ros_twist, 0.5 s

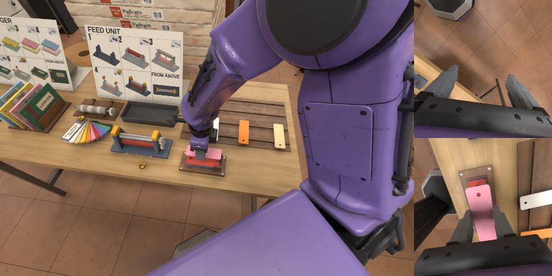R 391 -155 89, 0 0 -100, 81 -58 0, 39. L 371 416 253, 0 0 -100, 0 100 0, 94. Base. Head -27 56. Camera 113 -32 617, 50 -25 -83, -45 -89 0

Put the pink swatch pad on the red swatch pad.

right_twist: {linear: {x: -0.002, y: 0.005, z: -0.019}, angular: {x: 0.00, y: 0.00, z: 0.00}}
right_gripper: {position: 0.035}
left_twist: {linear: {x: 0.000, y: 0.000, z: 0.000}, angular: {x: 0.00, y: 0.00, z: 0.00}}
left_gripper: {position: 0.094}
cmd_vel: {linear: {x: 0.000, y: 0.000}, angular: {z: 0.000}}
head: {pan: 0.00, tilt: 0.00}
